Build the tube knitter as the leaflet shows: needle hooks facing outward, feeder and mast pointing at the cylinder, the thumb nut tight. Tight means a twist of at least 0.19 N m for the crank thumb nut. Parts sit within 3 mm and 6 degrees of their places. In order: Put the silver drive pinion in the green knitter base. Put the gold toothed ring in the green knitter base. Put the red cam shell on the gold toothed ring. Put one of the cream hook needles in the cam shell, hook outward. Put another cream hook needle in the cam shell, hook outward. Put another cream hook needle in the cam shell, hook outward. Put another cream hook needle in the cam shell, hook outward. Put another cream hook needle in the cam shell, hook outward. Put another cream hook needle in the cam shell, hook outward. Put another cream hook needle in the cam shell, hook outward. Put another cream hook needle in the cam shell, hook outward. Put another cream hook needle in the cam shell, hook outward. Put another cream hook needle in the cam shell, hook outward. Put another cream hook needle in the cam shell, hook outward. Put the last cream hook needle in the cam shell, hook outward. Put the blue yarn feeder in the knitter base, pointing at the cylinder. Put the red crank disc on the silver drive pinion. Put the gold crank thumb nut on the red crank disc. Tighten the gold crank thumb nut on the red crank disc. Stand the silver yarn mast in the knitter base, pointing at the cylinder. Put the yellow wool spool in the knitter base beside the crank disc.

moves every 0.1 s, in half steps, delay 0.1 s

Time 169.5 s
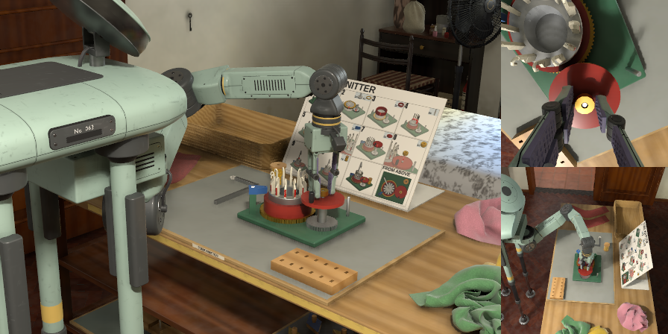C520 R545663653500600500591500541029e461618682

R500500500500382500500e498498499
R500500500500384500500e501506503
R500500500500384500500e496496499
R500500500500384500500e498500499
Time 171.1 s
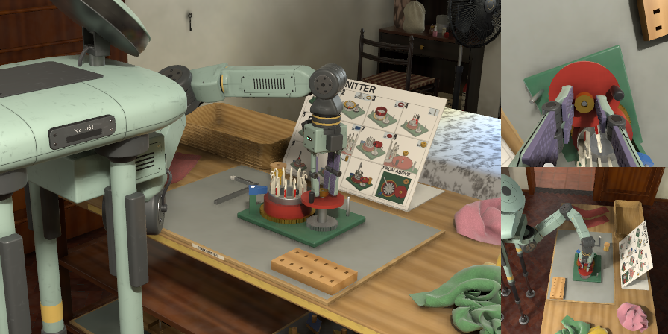C520 R545663653500600500413500450028e460615681

hold
hold
hold
hold
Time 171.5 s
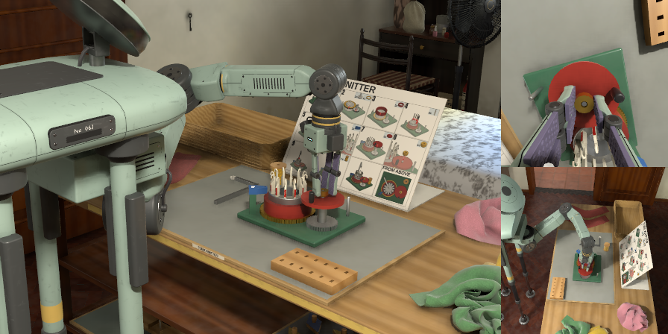C520 R545663653500600500415500447023e460615680

hold
R500500500500548500500
R500500500500598500500e513540517
R500500500500618500500
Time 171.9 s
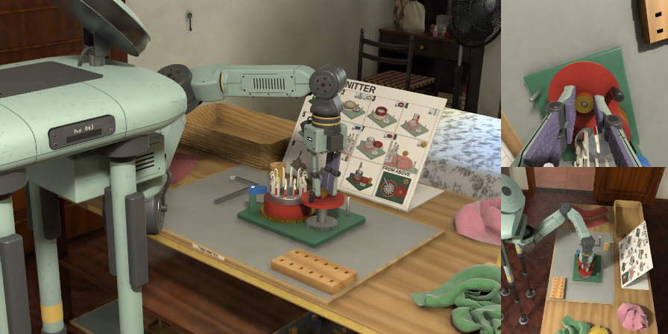C520 R545663653500600500409500458023e460616681

R500500500500618500500
R500500500500618500500
R500500500500618500500e505514504
R500500500500620500500
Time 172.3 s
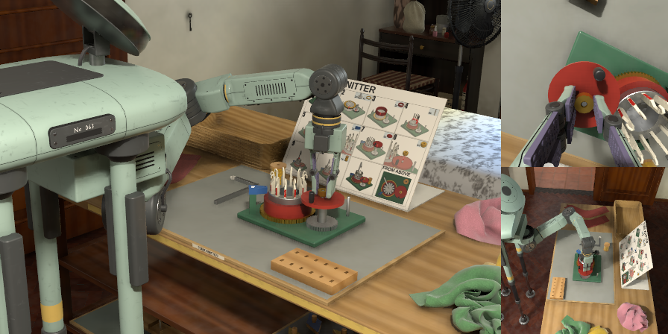C520 R545663653500600500409500542023e463625684

R500500500500618500500e500500500
R500500500500616500500
R500500500500616500500e496494499
R500500500500616500500
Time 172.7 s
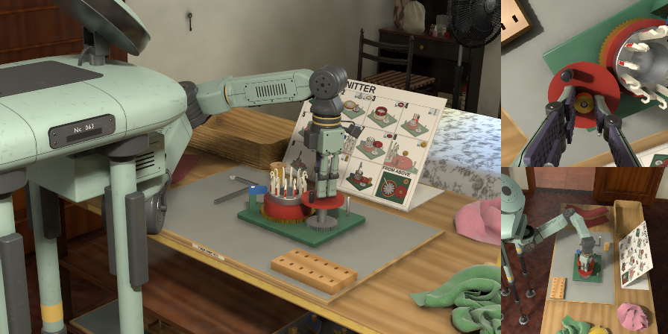C520 R545663653500600500475500597022e464626684

R498500499500620500500e497492497
R500500500500616500500e498498499
R498500499500618500500e499492497
R498500499500618500500e502502501
